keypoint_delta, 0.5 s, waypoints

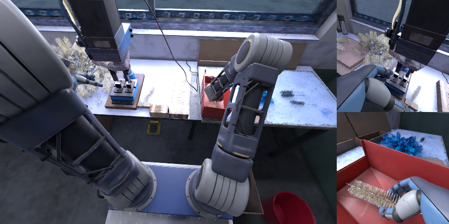R 285 671 600, -21 75 63, 96 27 -1, 28, tips 13 18 104, 18 59 105, 3 58 105, -10 53 103. L -295 399 434, 71 56 43, 64 -26 -73, 81, tips 13 10 103, 18 -89 104, 3 -89 105, -11 -90 102. Camera 1485, 0 82 57, 100 0 0

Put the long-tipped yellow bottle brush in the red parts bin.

R500499497496499501504501501t500496500i500503500m500504500r500503500 L530521528484518505498521470t500490501i500514501m500513500r500513500
